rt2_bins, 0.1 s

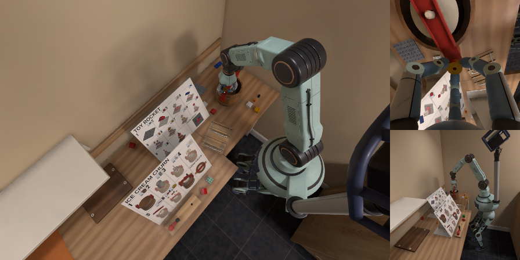R 321 -312 982, 0 0 -100, -35 94 0, 23, tips 0 -20 146, 17 10 146, -16 9 146. Base. Camera 306 299 1861, 13 -35 -93, -97 -24 -4

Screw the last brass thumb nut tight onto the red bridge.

0 129 128 125 128 128 128 241 128 128 128 128 128 128 128 128 128 128 128 128
